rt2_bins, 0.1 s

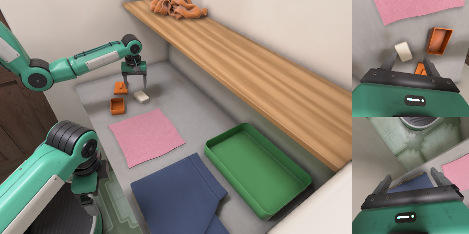R 464 -189 177, 0 0 -100, 0 100 0, 110. L 581 364 112, -1 0 -100, -100 2 1, 76. Base. Camera 607 -471 716, 15 69 -70, 98 -17 5

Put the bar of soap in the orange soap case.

0 128 128 128 128 128 128 0 133 134 120 128 128 154 79 128 128 128
